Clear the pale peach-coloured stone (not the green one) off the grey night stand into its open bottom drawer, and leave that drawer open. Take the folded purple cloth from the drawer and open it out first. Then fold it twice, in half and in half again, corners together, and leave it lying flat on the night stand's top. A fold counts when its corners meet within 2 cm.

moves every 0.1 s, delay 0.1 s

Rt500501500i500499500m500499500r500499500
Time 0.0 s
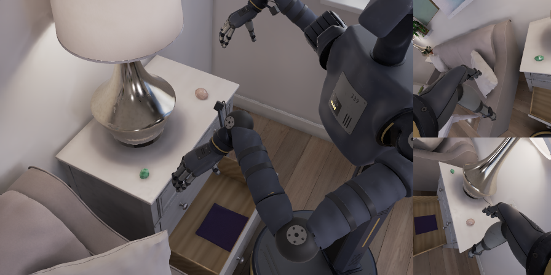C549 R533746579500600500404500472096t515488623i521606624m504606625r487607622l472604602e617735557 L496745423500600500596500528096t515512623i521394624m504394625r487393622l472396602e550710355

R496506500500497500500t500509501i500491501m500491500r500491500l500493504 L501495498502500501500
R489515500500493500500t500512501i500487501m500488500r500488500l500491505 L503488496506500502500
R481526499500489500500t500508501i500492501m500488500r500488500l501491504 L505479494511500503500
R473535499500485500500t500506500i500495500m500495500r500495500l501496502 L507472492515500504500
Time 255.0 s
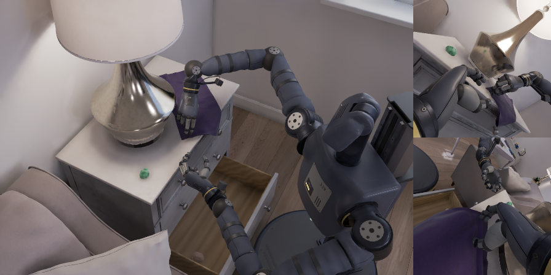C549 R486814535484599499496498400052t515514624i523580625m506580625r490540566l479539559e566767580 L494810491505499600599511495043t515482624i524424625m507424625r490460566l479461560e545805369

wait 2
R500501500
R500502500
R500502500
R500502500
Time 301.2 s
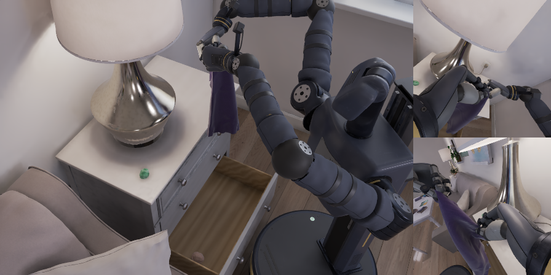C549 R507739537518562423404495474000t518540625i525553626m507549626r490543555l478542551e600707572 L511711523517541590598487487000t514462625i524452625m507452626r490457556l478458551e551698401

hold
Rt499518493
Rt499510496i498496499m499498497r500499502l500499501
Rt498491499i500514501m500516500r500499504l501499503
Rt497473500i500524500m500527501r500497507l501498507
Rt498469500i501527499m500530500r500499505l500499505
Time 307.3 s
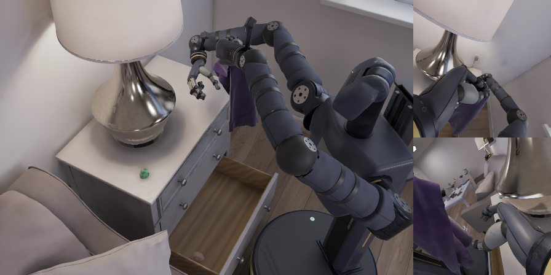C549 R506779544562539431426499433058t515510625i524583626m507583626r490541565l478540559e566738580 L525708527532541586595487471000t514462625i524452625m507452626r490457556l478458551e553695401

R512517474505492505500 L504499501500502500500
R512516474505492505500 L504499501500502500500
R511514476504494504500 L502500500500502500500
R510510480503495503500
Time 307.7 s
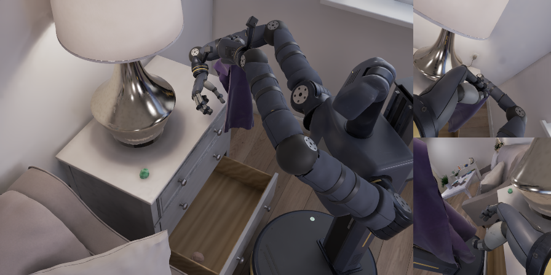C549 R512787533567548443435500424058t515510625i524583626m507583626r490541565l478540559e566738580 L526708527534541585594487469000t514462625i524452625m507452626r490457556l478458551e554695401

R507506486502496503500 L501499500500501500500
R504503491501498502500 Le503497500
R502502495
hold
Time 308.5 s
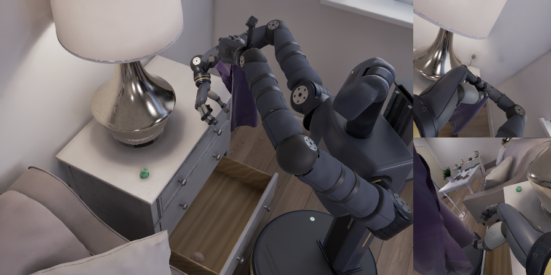C549 R515791526568552449440500420058t515510625i524583626m507583626r490541565l478540559e567737580 L527708528536541584593486467000t514462625i524452625m507452626r490457556l478458551e554695402

hold
hold
hold
hold
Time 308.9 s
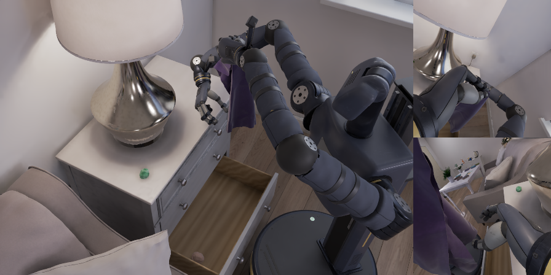C549 R515791526568552449440500420058t515510625i524583626m507583626r490541565l478540559e567737580 L527708528536541584593486467000t514462625i524452625m507452626r490457556l478458551e554695402

hold
hold
hold
hold
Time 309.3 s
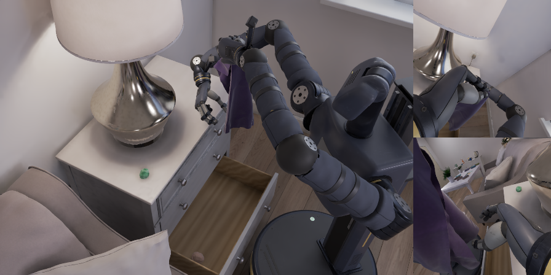C549 R515791526568552449440500420058t515510625i524583626m507583626r490541565l478540559e567737580 L527708528536541584593486467000t514462625i524452625m507452626r490457556l478458551e554695402

hold
hold
hold
hold
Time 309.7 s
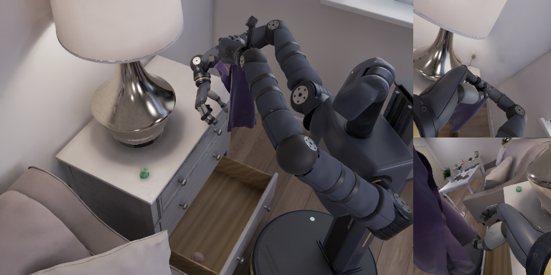C549 R515791526568552449440500420058t515510625i524583626m507583626r490541565l478540559e567737580 L527708528536541584593486467000t514462625i524452625m507452626r490457556l478458551e554695402

hold
hold
hold
hold
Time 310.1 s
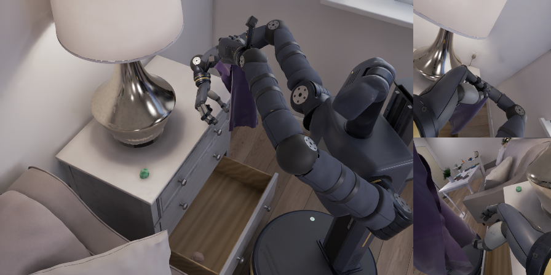C549 R515791526568552449440500420058t515510625i524583626m507583626r490541565l478540559e567737580 L527708528536541584593486467000t514462625i524452625m507452626r490457556l478458551e554695402

hold
hold
hold
hold
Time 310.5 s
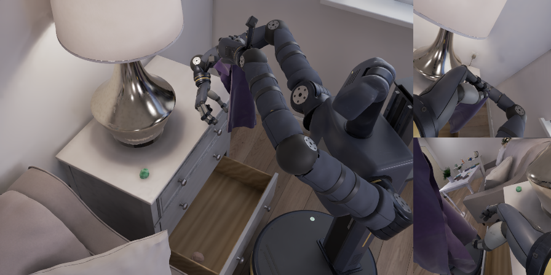C549 R515791526568552449440500420058t515510625i524583626m507583626r490541565l478540559e567737580 L527708528536541584593486467000t514462625i524452625m507452626r490457556l478458551e554695402

hold
hold
hold
hold
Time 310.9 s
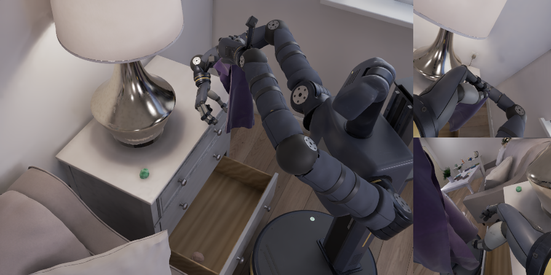C549 R515791526568552449440500420058t515510625i524583626m507583626r490541565l478540559e567737580 L527708528536541584593486467000t514462625i524452625m507452626r490457556l478458551e554695402

hold
hold
hold
hold
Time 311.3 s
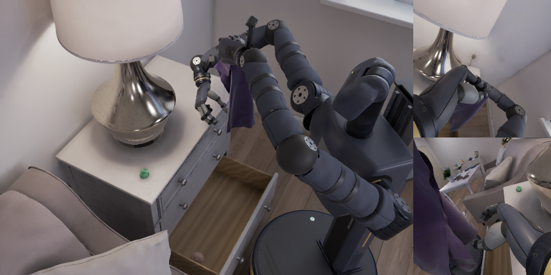C549 R515791526568552449440500420058t515510625i524583626m507583626r490541565l478540559e567737580 L527708528536541584593486467000t514462625i524452625m507452626r490457556l478458551e554695402

hold
hold
hold
hold
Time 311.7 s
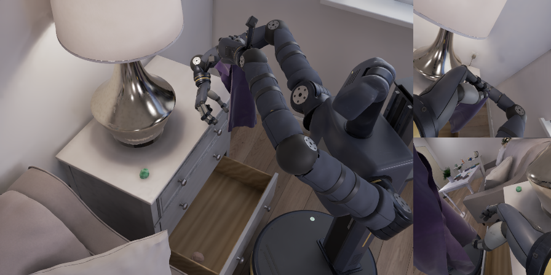C549 R515791526568552449440500420058t515510625i524583626m507583626r490541565l478540559e567737580 L527708528536541584593486467000t514462625i524452625m507452626r490457556l478458551e554695402

hold
hold
R500500499500499500500t500502500i500498500m500497500 L500500499500501500500
R501501498500498499500t500504500m500498500 L501500499500502500500
R501502497500497498500t501515498i499493499m500493498r500500499l501500498 L500500498500504500500
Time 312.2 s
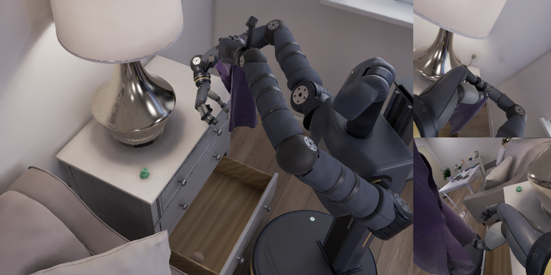C549 R515791526568552449440500420057t515511625i524583626m507582626r490541565l478540559e567737580 L527708527536541584593487467000t514462625i524452625m507452626r490457556l478458551e553696401

R501503497499496498500t500503500i500498500m500498500r500499500l501500500 L501500498500506500500e493509498
R502504495498495497500t501512498i499492499m500493498r500500499l500500499 L501500497500507500500
R503505493498494496500t499494501i500501501m500502501r500500501l500500501 L501500496500509500500e491513499
R503505493498493496500i500502500 L501500496500510500500e492514500
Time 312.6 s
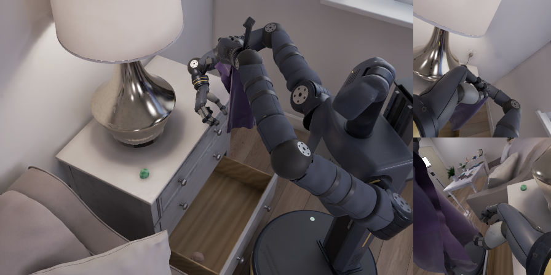C549 R516792525573549452445500416043t515520624i523577625m507577625r490540565l479539559e564741580 L527708526543541581590486459000t514461625i524452625m507452626r490457556l478458551e550700401

R503505493498493496500 L501500496500510500500e493513502
R502504493498493496500 L502500497500510500500e494512503
R502504493498493496500 L502500497501510500500e495510503
R502504494498495497500 L501500497501508500500
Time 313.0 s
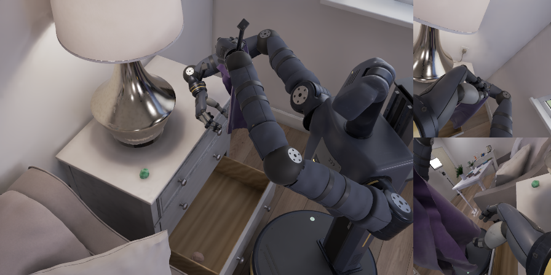C549 R517794522581543459454501411050t514514625i524579625m507579626r490540566l479539559e560747578 L528708525554541573583486446000t514461625i524452625m507452626r490457556l478458551e547705401

R502504496498496498500 L501499498500506500500
R502502497499497498500 L501499499500505500500e499502503
R502501498499498499500 L501500499
L501500499500501500500
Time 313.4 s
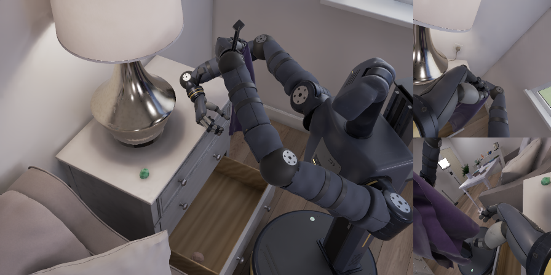C549 R518796520585538463460500408050t514514625i524579625m507579626r490540566l479540559e557751577 L529708524562540567577487438000t514461625i524452625m507452626r490457556l478458551e546708403

hold
hold
hold
hold
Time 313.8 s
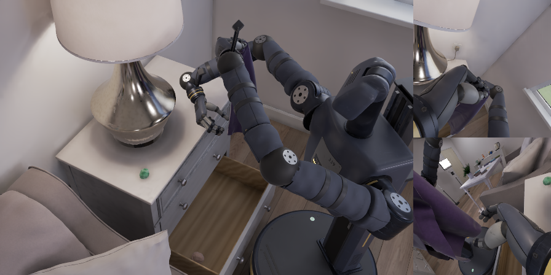C549 R518796520585538464461500408050t514514625i524579625m507579626r490540566l479540559e556752577 L529708523562540567576487437000t514461625i524452625m507452626r490457556l478458551e546708403

hold
hold
hold
hold
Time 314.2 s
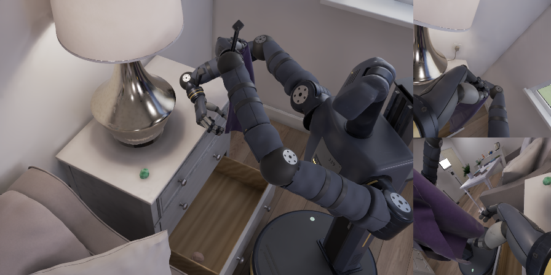C549 R518796520585538464461500408050t514514625i524579625m507579626r490540566l479540559e556752577 L529708523562540567576487437000t514461625i524452625m507452626r490457556l478458551e546708403

hold
hold
hold
hold
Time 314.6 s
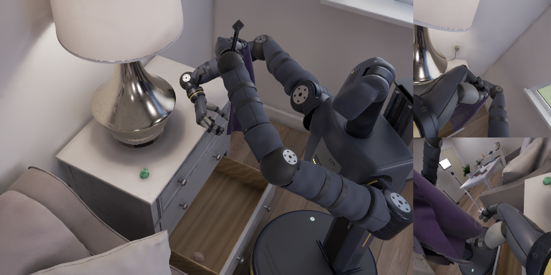C549 R518796520585538464461500408050t514514625i524579625m507579626r490540566l479540559e556752577 L529708523562540567576487437000t514461625i524452625m507452626r490457556l478458551e546708403

hold
hold
hold
hold
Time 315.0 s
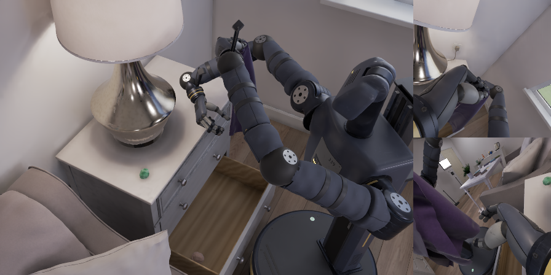C549 R518796520585538464461500408050t514514625i524579625m507579626r490540566l479540559e556752577 L529708523562540567576487437000t514461625i524452625m507452626r490457556l478458551e546708403

hold
hold
hold
hold
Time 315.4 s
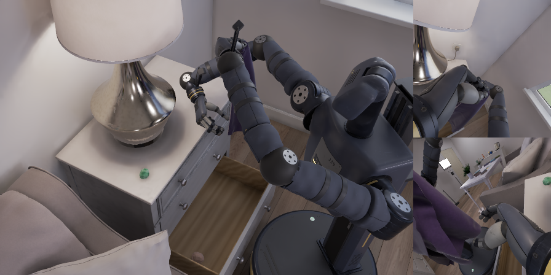C549 R518796520585538464461500408050t514514625i524579625m507579626r490540566l479540559e556752577 L529708523562540567576487437000t514461625i524452625m507452626r490457556l478458551e546708403

hold
hold
hold
hold
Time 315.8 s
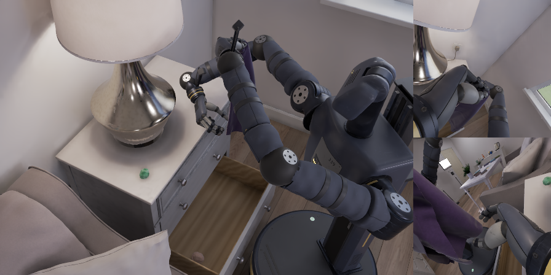C549 R518796520585538464461500408050t514514625i524579625m507579626r490540566l479540559e556752577 L529708523562540567576487437000t514461625i524452625m507452626r490457556l478458551e546708403

hold
hold
hold
hold
hold
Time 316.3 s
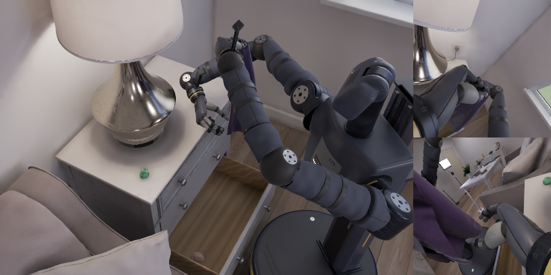C549 R518796520585538464461500408050t514514625i524579625m507579626r490540566l479540559e556752577 L529708523562540567576487437000t514461625i524452625m507452626r490457556l478458551e546708403

hold
hold
hold
hold
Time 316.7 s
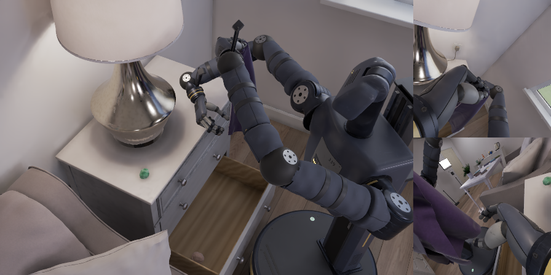C549 R518796520585538464461500408050t514514625i524579625m507579626r490540566l479540559e556752577 L529708523562540567576487437000t514461625i524452625m507452626r490457556l478458551e546708403

hold
hold
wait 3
R501500499
R502501498
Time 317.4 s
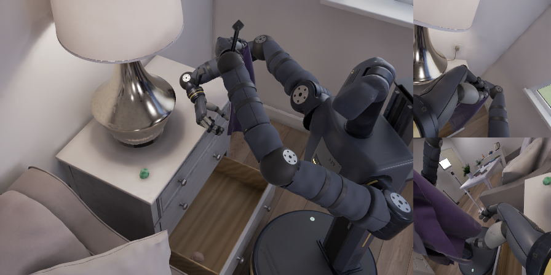C549 R518796520585538464461500408050t514514625i524579625m507579626r490540566l479540559e556752577 L529708523562540567576487437000t514461625i524452625m507452626r490457556l478458551e546708403

R505502496500500499500 L501500500
R507502495
R508502494
R509503493
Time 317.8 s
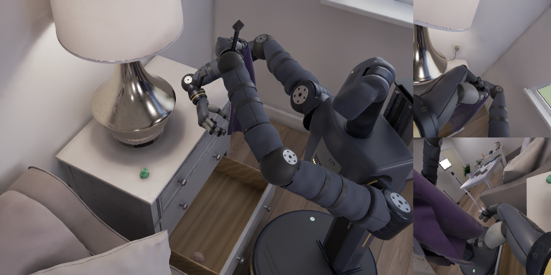C549 R521797518585537464461500408050t514514625i524579625m507579626r490540566l479540559e557751577 L529708524562540567576487437000t514461625i524452625m507452626r490457556l478458551e546708403

R509503494
R507502495
R505502496
R503501497
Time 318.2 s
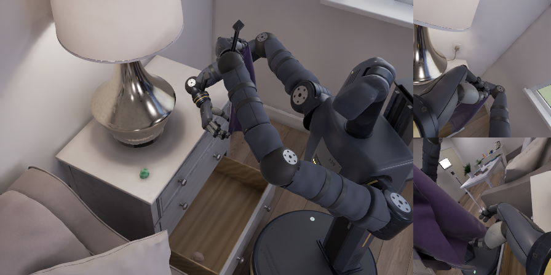C549 R524798516585537464461500408050t514514625i524579625m507579626r490540566l479540559e558749578 L529708524562540567576487437000t514461625i524452625m507452626r490457556l478458551e546708403

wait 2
R500500500
hold
Rt501506500i500496501m500495500
Ri500495501
R501500500t500506500i500495500m500494500
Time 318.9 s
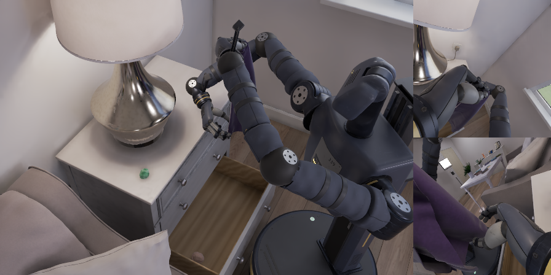C549 R524798515585537464461500408046t515517625i524577626m507577626r490540566l479540559e559749578 L529708524562540567576487437000t514461625i524452625m507452626r490457556l478458551e546708403

Rt500505500i500493500m500494500
Rt500505500i500493500m500494500
Rt500505500i500494500m500494500
Rt500506500i500493500m500494500
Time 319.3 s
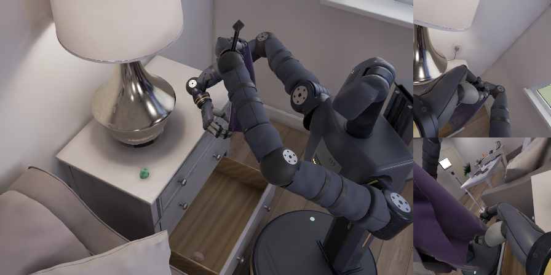C549 R525798515585537464461500408031t515523625i524569626m507569626r490540566l479540559e559749578 L529708524562540567576487437000t514461625i524452625m507452626r490457556l478458551e546708403

Rt500506500i500493500m500494500
Rt500506500i500493500m500494500
Rt500506499i500493499m500494499
Rt500506499i500493499m500494499
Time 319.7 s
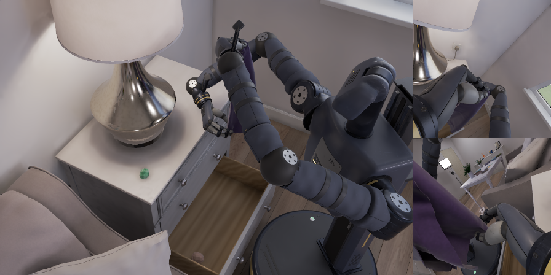C549 R525798516585537464461500408016t515530625i524561626m507562626r490540566l479540559e559749578 L529708524562540567576487437000t514461625i524452625m507452626r490457556l478458551e546708403

Rt500506500i500494500m500495500
Ri500495500m500496500
Rt500504500i500495500m500495500
Rt500505500i500494499m500495500
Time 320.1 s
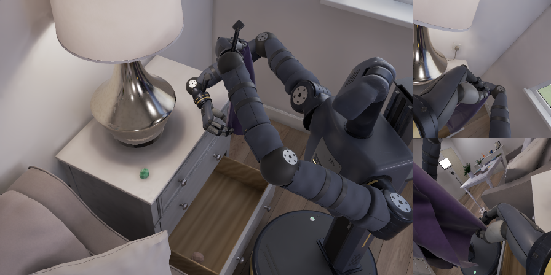C549 R525798516585537464461500408003t515537625i524553626m507556625r490540566l479540559e559749578 L529708524562540567576487437000t514461625i524452625m507452626r490457556l478458551e546708403

Rt500506500i500494499m500495500
Rt500506500m500495500
Rt500508499m500494500
Rt500507498m499496498
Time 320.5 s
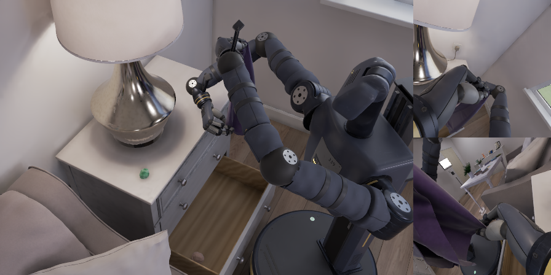C549 R525798516585537464461500408000t515538626i525550626m507552627r490540566l479540559e559749578 L529708524562540567576487437000t514461625i524452625m507452626r490457556l478458551e546708403

Rt502522492i496490496m498490494r500500498l500500499
Rt504534485i494485493m498484490r500500497l500500497
Rt505539480i493482491m498481488
Rr500500497l501501497
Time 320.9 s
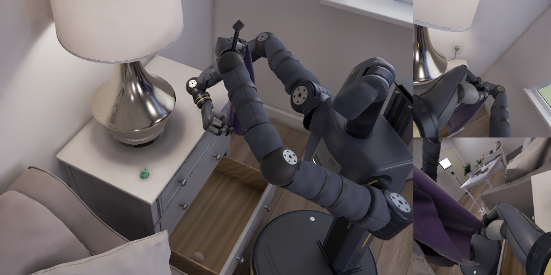C549 R525798516585537464461500408000t514540626i525548625m505551626r490540564l479540557e559749578 L529708524562540567576487437000t514461625i524452625m507452626r490457556l478458551e546708403

Ri492484492m499482489r500500497
Rl501501498
Rr500500497l500500498
Rl500500498
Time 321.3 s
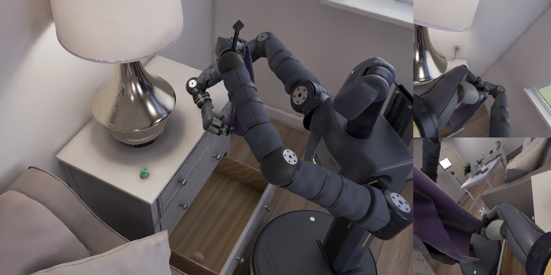C549 R525798516585537464461500408000t514540625i526548625m506551626r490540561l479541555e559749578 L529708524562540567576487437000t514461625i524452625m507452626r490457556l478458551e546708403

Rr500501497l500500498
Rl500501498
hold
Rr499501499l500501499
Rr499501499
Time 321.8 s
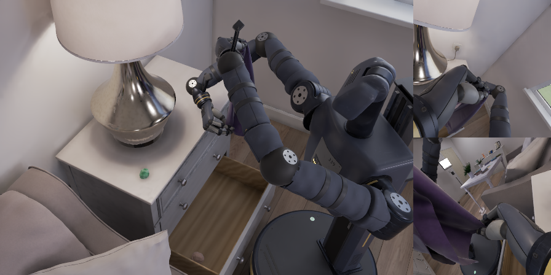C549 R525798516585537464461500408000t514540625i526548625m506551626r491541557l479541552e559749578 L529708524562540567576487437000t514461625i524452625m507452626r490457556l478458551e546708403

Rt505538481
Rr500501499
hold
hold
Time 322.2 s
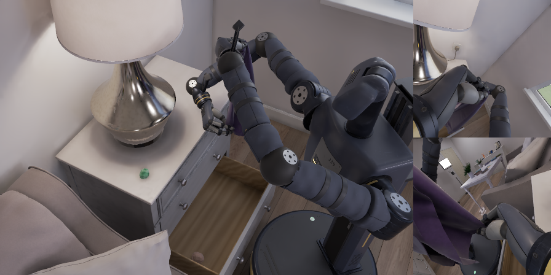C549 R525798516585537464461500408000t514540625i526548625m506551626r490543556l478542551e559749578 L529708524562540567576487437000t514461625i524452625m507452626r490457556l478458551e546708403

hold
hold
hold
hold
hold
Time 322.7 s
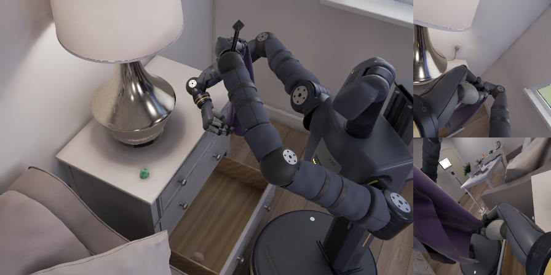C549 R525798516585537464461500408000t514540625i526548625m506551626r490543556l478542551e559749578 L529708524562540567576487437000t514461625i524452625m507452626r490457556l478458551e546708403

hold
hold
hold
hold
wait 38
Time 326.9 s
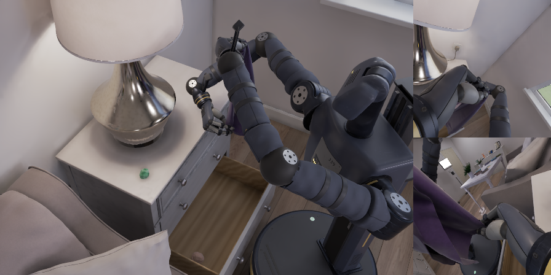C549 R525798516585537464461500408000t514540625i526548625m506551626r490543556l478542551e559749578 L529708524562540567576487437000t514461625i524452625m507452626r490457556l478458551e546708403

hold
hold
hold
hold
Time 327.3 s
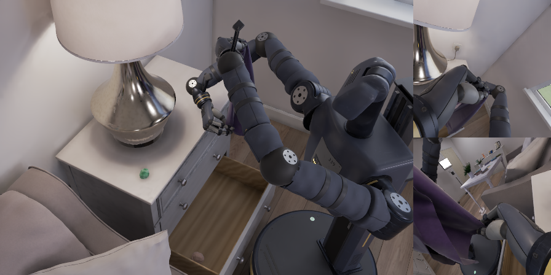C549 R525798516585537464461500408000t514540625i526548625m506551626r490543556l478542551e559749578 L529708524562540567576487437000t514461625i524452625m507452626r490457556l478458551e546708403

hold
hold
hold
hold
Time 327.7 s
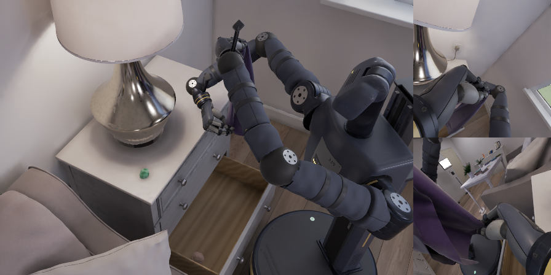C549 R525798516585537464461500408000t514540625i526548625m506551626r490543556l478542551e559749578 L529708524562540567576487437000t514461625i524452625m507452626r490457556l478458551e546708403

hold
hold
hold
hold
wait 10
